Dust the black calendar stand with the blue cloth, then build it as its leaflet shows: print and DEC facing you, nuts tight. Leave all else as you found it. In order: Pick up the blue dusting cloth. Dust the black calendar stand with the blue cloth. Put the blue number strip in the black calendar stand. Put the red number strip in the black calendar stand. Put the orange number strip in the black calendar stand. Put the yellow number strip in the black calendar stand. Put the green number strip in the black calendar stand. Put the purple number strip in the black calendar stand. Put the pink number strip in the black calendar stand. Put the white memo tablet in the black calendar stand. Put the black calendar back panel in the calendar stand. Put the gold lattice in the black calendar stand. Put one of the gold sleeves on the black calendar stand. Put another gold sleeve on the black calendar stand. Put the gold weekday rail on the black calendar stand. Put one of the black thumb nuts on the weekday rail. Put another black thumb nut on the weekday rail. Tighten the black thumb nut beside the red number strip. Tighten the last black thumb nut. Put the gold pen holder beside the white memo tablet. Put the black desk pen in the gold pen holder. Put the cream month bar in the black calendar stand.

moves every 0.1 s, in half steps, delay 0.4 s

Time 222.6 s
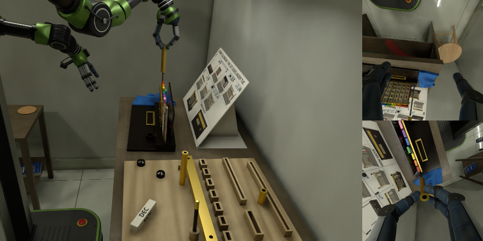C529 R488580560494600500402494517005t500489644i512511645m488511646e433545490 L416622557547588507485501599126t500572646i512429647m488429647e311549517

R503500494
R504500497
R502500502
R499500504
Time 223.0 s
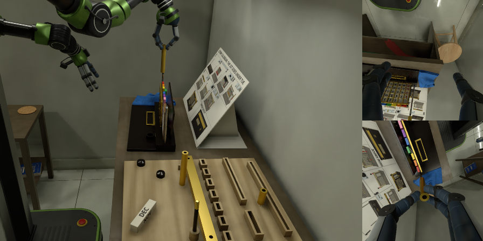C529 R488581560494600500402495517005t500489644i512511645m488511646e433545490 L416622557547588507485501599126t500572646i512429647m488429647e311549517

R496500503
R494500499
R495502493
R496504488502500500500
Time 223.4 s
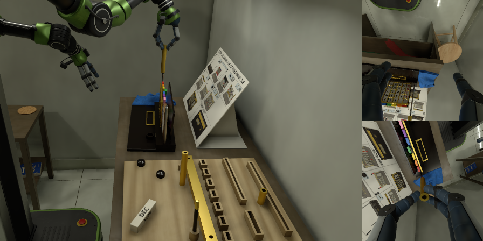C529 R489581560494600500402494517005t500489644i512511645m488511645e434545490 L416622557547588507485501599126t500572646i512429647m488429647e311549517

R498504484
R497506482504500499500
R496508484
R500498500500500500500
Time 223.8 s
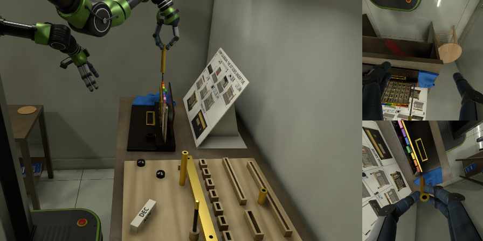C529 R488581560495600500402495517005t500489644i512511645m488511645e433545489 L416622557547588507485501599126t500572646i512429647m488429647e311549517

hold
hold
hold
hold
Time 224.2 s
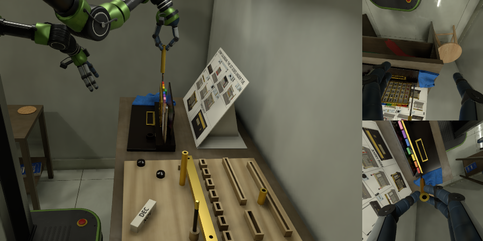C529 R488581558495600502402495517005t500489644i512511645m488511645e433547488 L416622557547588507485501599126t500572646i512429647m488429647e311549517

hold
R497490496
R498480498
R501478508
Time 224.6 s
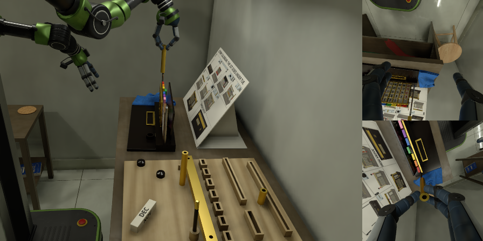C529 R488581559495600501402495517005t500489644i512511645m488511645e433546489 L416623557547588507485501599126t500572646i512429647m488429647e311549517

R504482514
R502492514
hold
hold
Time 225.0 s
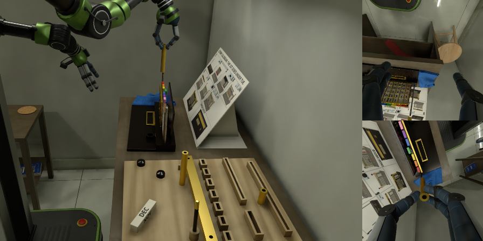C529 R488579559495600501402495517005t500489644i512511645m488511645e433546489 L416622557547588507485501599126t500572646i512429647m488429647e311549517

R500498498
hold
hold
hold
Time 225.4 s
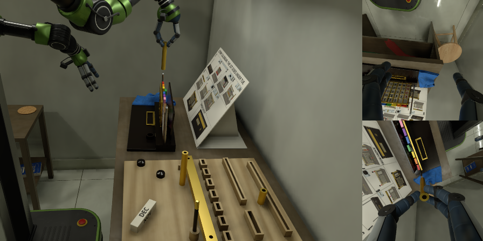C529 R489578562495600501402495517005t500489644i512511645m488511645e434543491 L416622557547588507485501599126t500572646i512429647m488429647e311549517

hold
R497500492
R498502488
R498504484
R498504484
R498504486
R499504490
R497504494
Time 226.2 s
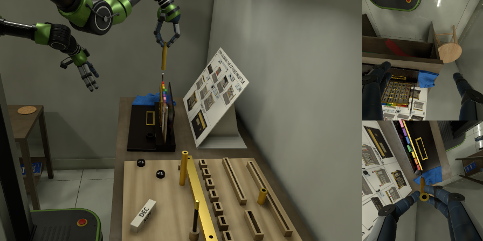C529 R489578561495600501402495517005t500489644i512511645m488511645e434544490 L416622557547588507485501599126t500572646i512429647m488429647e311549517

R497504496
R498504498
R498504498
R497504496
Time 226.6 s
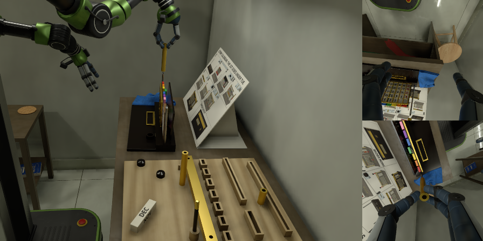C529 R489579559495600501402495517005t500489644i512511645m488511645e434545489 L416622557547588507485501599126t500572646i512429647m488429647e311549517

R499502496
R501500496
R502498500
R500498502
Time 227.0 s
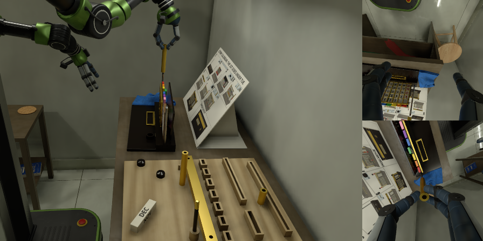C529 R489580559495600501402495517005t500489644i512511645m488511645e434546489 L416622557547588507485501599126t500572646i512429647m488429647e311549517

R496500503
R492500501
R491500495
R495500493
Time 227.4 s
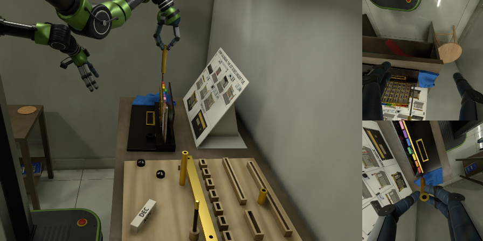C529 R489581559495600501402495517005t500489644i512511645m488511645e434546489 L416622557547588507485501599126t500572646i512429647m488429647e311549517

R499500492
R502500498
R501500504500500498500
R499502508
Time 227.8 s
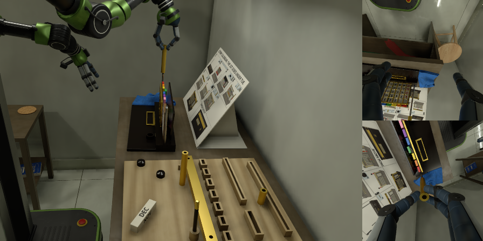C529 R488581560495600501402495517005t500489644i512511645m488511645e433546489 L416622557547588507485501599126t500572646i512429647m488429647e311549517

R497502510497500496500
R497504508
R497504506
R498504502
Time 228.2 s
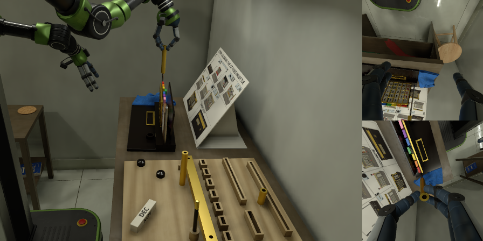C529 R489581559495600501402495517005t500489644i512511645m488511645e433546489 L416622557547588507485501599126t500572646i512429647m488429647e311549517

R498504500
R498506498
R497508494
R497510490i500485493
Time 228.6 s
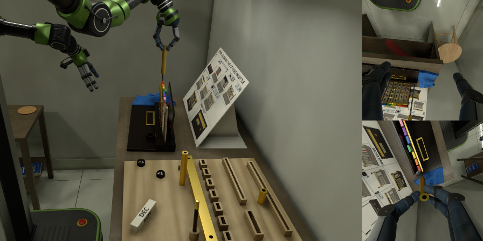C529 R488582561496600500402496517005t500489644i512511645m488511645e433545490 L416622557547588507485501599126t500572646i512429647m488429647e311549517

R496510488
R496510486
R496508488
hold
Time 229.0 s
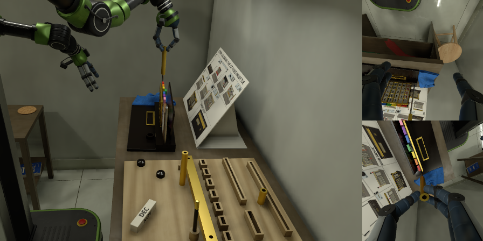C529 R488583561496600500402496517005t500489644i512511645m488511645e433545490 L416622557547588507485501599126t500572646i512429647m488429647e311549517

hold
hold
R500526498
R500554498
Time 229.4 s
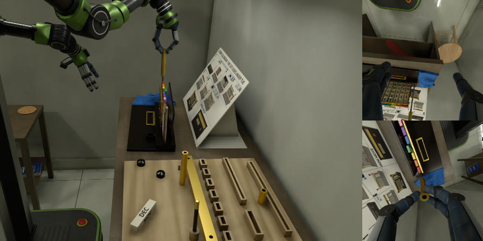C529 R488585560496600500402496517005t500489644i512511645m488511645e432547489 L416622557547588507485501599126t500572646i512429647m488429647e311549517

R499582496
R497596496
R497604496
R497604496502500498500
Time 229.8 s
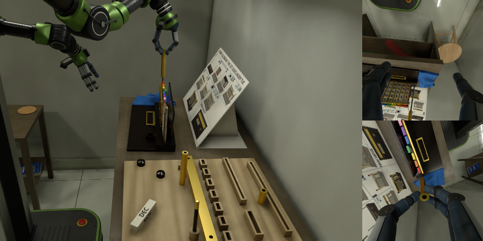C529 R488587560496600500402496517005t500489644i512511645m488511645e432547488 L416622557547588507485501599126t500572646i512429647m488429647e311549517

R497596496
R497582496
R497562496
R497542496
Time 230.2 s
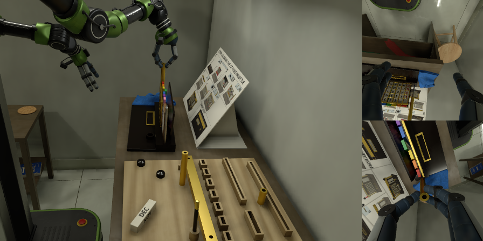C529 R488602559496600499402496517005t500489644i512511645m488511645e432549487 L416622557547588507485501599126t500572646i512429647m488429647e311549517

R497524496
hold
hold
hold
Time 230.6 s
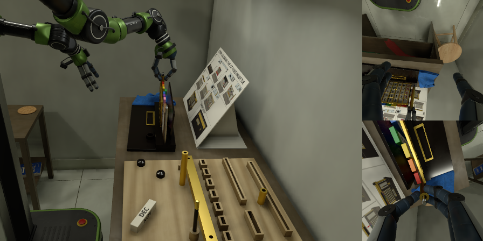C529 R488615559497600500402497517005t500489644i512510645m488511645e431549487 L416623557547588507485501599126t500572646i512429647m488429647e311549517

R497498496
hold
Rt500513494i500489495m500489495
Rt500504499i500496499m500496499
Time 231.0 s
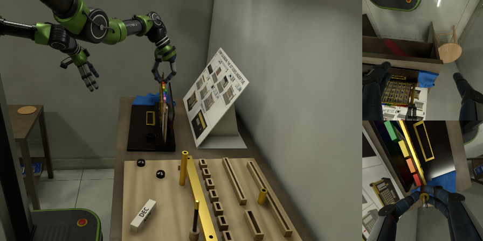C529 R488617560497600500402497517005t500488645i512511645m488511645e431549487 L416623557547588507485501599126t500572646i512429647m488429647e311549517

Rt500499500i500501500m500501500
Rt500498500i500502500m500502500
Rt500497500i500503500m500503500
Rt500496500i500504500m500504500
Rt500492500i500508500m500508500
Rm500508500
R500498498i500505501m500505501
Ri500503501
R500494498
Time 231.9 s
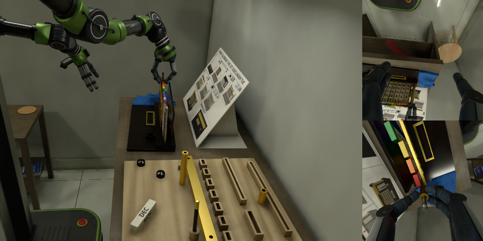C529 R488617559497600500402497517012t500485645i512514646m488515646e431549487 L416622557547588507485501599126t500572646i512429647m488429647e311549517

R500472498
R500444498
R499420494500498500500
R499412482498498502500
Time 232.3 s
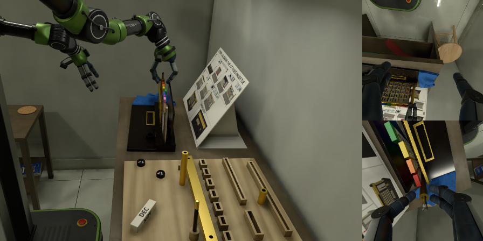C529 R488617559497600500402497517026t500478645i512520646m488521646e431549487 L416622557547588507485501599126t500572646i512429647m488429647e311549517

R502426443499494504500
R505448404499490508500
R504476388501488508500
R504494396501488506500
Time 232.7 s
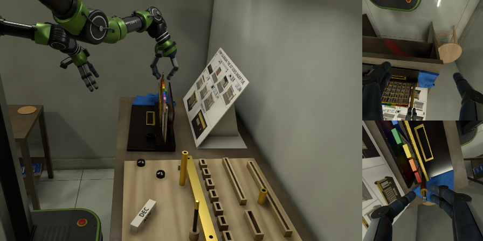C529 R488611559497600500401497517026t500478645i512521647m488521647e431550486 L416622557547588507485501599126t500572646i512429647m488429647e311549517

R500504429
hold
R498502486
hold
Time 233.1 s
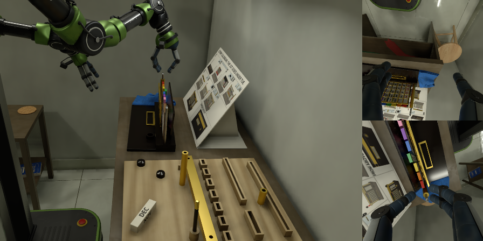C529 R489601549494600500401494513026t500478645i512521647m488521647e430558478 L416623557547588507485501599126t500572646i512429647m488429647e311549517

hold
hold
hold
hold
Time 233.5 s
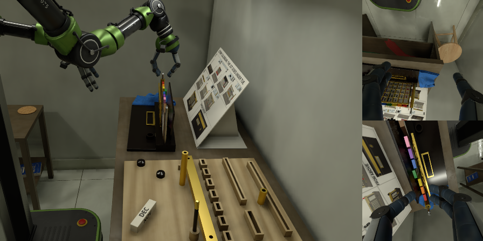C529 R489602540493600500401493509026t500478645i512521647m488521647e429563471 L416622557547588507485501599126t500572646i512429647m488429647e311549516

hold
hold
hold
R499498496 B500497500
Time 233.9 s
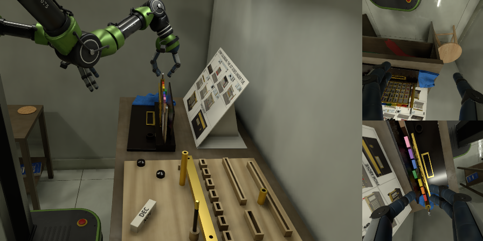C529 R489602540493600500401493510026t500478645i512521647m488521647e429563471 L416622557547588507485501599126t500572646i512429647m488429647e311549517

B498487500
R499498494 B496472500
B494458500
B494448499
B493441499
B492437499
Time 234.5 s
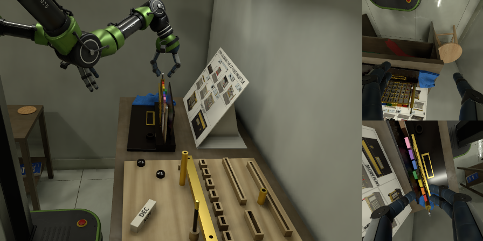C529 R489602538493600499401493510026t500478645i512521647m488521647e429563466 L416623555547588506485501599126t500572646i512429647m488429647e311549512

B492438500
B493444500
B494454499
B495465499
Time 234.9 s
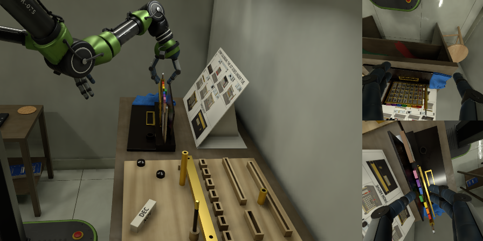C529 R490602513493600500401493510026t500478645i512521647m488521647e429563442 L416622531547588507485500599126t500572646i512429647m488429647e312549489

B497479500
hold
hold
hold
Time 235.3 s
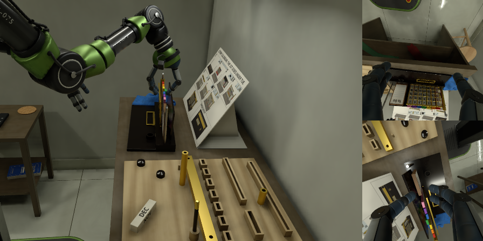C529 R490601492493600500401493510026t500478645i512521647m488521647e430563425 L417622510547588507485500599126t500572646i512429647m488429647e312549471

hold
hold
hold
hold
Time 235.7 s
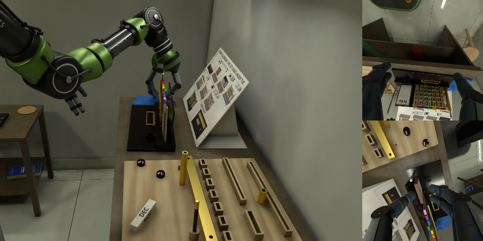C529 R490602488493600500401493510026t500478645i512521647m488521647e430563420 L417622505547588507485500599126t500572646i512429647m488429647e312549465

hold
hold
hold
hold
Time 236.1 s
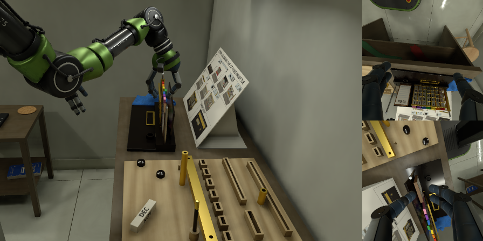C529 R490602488493600500401493510026t500478645i512521647m488521647e430563420 L417622506547588507485501599126t500572646i512429647m488429647e312549466

hold
hold
R512494472500498500500t500495501i500505500m500504500
R527488446500496500500
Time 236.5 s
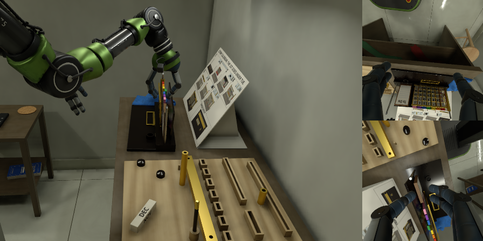C529 R490602488493600500401493510026t500478645i512521647m488521647e430563420 L417623506547588507485501599126t500572646i512429647m488429647e312549465

R541488405500492498500m500504500
R549490376502488498500
R554496355502482498500
R555500347502480498500
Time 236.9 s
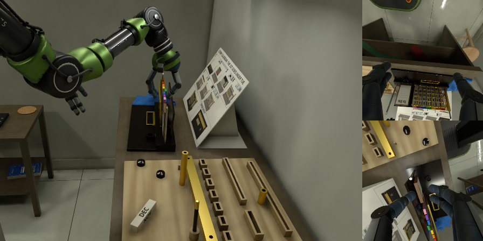C529 R490602488493600500401493510027t500477645i512522647m488522647e430563420 L417622506547588507485501599126t500572646i512429647m488429647e312549465

R555506343502480498500
R551514343502482498500
R549532350501482496500
R543550363499484494500
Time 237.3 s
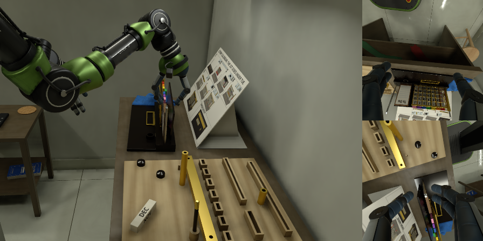C529 R498600471494600500400494504035t500473646i512526647m488526647e430569409 L417622506547588507485501599126t500572646i512429647m488429647e312549466

R534564394499486494500
R522564426499488496500
R513548460
hold
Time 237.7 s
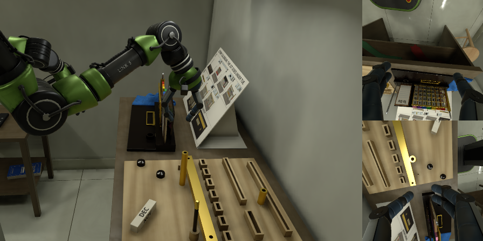C529 R506602447495600501400495493035t500473646i512526647m488526647e428574396 L417622506547588507485501599126t500572646i512429647m488429647e312549465

hold
hold
R498500498
hold
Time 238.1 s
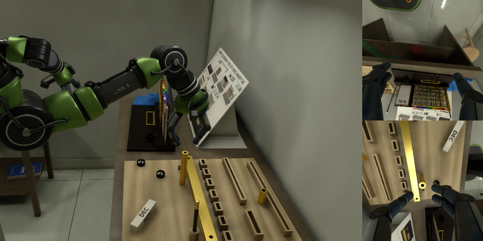C529 R511612433497600500401497486036t500473646i512526647m488526647e424577388 L417622505547588507485500599126t500572646i512429647m488429647e312549465

hold
hold
hold
R498500502
hold
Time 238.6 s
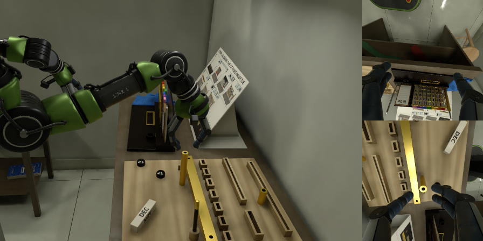C529 R511613432497600500401497485036t500473646i512526647m488526647e423577387 L417622506547588507485500599126t500572646i512429647m488429647e312549465

hold
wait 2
R498518498
R498536498498500500500
R498550498
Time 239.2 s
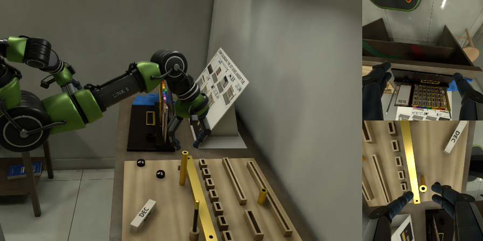C529 R511613433497600500401497486036t500473646i512526647m488526647e423577388 L417622506547588507485501599126t500572646i512429647m488429647e312549465

R498548498
R498534500
hold
hold
hold
